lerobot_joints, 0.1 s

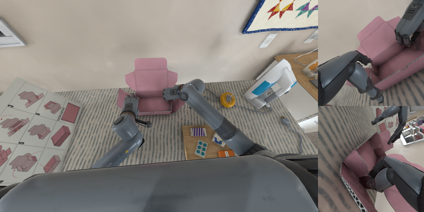R joints 8 30 -29 111 46 -59 -62, 528 -97 951, 46 -2 -89, 4 100 0, 0, tips 17 41 122, 24 54 124, 6 53 123, -13 52 120. L joints -11 28 -48 125 -38 -63 61, 442 95 1000, 35 1 -94, -94 -1 -35, 96, tips 17 13 122, 29 -102 125, 6 -107 125, -18 -108 121. Torso joints 813. Base. Head -5 59. Camera 113 -4 1552, 51 -4 -86, -8 -100 0
{"right_j1.pos": 7.9, "right_j2.pos": 29.9, "right_j3.pos": -29.1, "right_j4.pos": 111.4, "right_j5.pos": 45.7, "right_j6.pos": -58.9, "right_j7.pos": -61.7, "right_grip.pos": 0, "right_thumb_x.pos": 16.7, "right_thumb_y.pos": 40.7, "right_thumb_z.pos": 122.4, "right_index_x.pos": 24.1, "right_index_y.pos": 54.3, "right_index_z.pos": 124.5, "right_middle_x.pos": 5.6, "right_middle_y.pos": 53.2, "right_middle_z.pos": 122.9, "right_ring_x.pos": -13.0, "right_ring_y.pos": 52.0, "right_ring_z.pos": 120.4, "left_j1.pos": -11.1, "left_j2.pos": 28.1, "left_j3.pos": -47.5, "left_j4.pos": 124.7, "left_j5.pos": -37.6, "left_j6.pos": -62.6, "left_j7.pos": 61.0, "left_grip.pos": 100, "left_thumb_x.pos": 16.7, "left_thumb_y.pos": 13.2, "left_thumb_z.pos": 121.7, "left_index_x.pos": 28.6, "left_index_y.pos": -101.5, "left_index_z.pos": 124.9, "left_middle_x.pos": 5.6, "left_middle_y.pos": -106.7, "left_middle_z.pos": 124.9, "left_ring_x.pos": -18.0, "left_ring_y.pos": -107.5, "left_ring_z.pos": 121.4, "t1.pos": 813.1, "forward.pos": 0.0, "left.pos": 0.0, "turn_left.pos": 0.0, "pan.pos": -4.5, "tilt.pos": 59.2}

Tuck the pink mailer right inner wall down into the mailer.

{"right_j1.pos": 8.5, "right_j2.pos": 29.7, "right_j3.pos": -29.3, "right_j4.pos": 109.2, "right_j5.pos": 46.5, "right_j6.pos": -58.9, "right_j7.pos": -62.2, "right_grip.pos": 0, "right_thumb_x.pos": 22.1, "right_thumb_y.pos": 69.4, "right_thumb_z.pos": 108.4, "right_index_x.pos": 23.1, "right_index_y.pos": 35.5, "right_index_z.pos": 115.3, "right_middle_x.pos": 5.6, "right_middle_y.pos": 45.0, "right_middle_z.pos": 119.8, "right_ring_x.pos": -13.2, "right_ring_y.pos": 48.7, "right_ring_z.pos": 119.6, "left_j1.pos": -12.6, "left_j2.pos": 28.4, "left_j3.pos": -47.0, "left_j4.pos": 121.7, "left_j5.pos": -41.9, "left_j6.pos": -58.7, "left_j7.pos": 65.3, "left_grip.pos": 100, "left_thumb_x.pos": 16.8, "left_thumb_y.pos": 13.4, "left_thumb_z.pos": 122.0, "left_index_x.pos": 29.4, "left_index_y.pos": -105.8, "left_index_z.pos": 123.1, "left_middle_x.pos": 5.6, "left_middle_y.pos": -106.2, "left_middle_z.pos": 124.8, "left_ring_x.pos": -18.4, "left_ring_y.pos": -107.4, "left_ring_z.pos": 121.5, "t1.pos": 812.9, "forward.pos": -0.1, "left.pos": 0.0, "turn_left.pos": 0.0, "pan.pos": -4.4, "tilt.pos": 59.0}
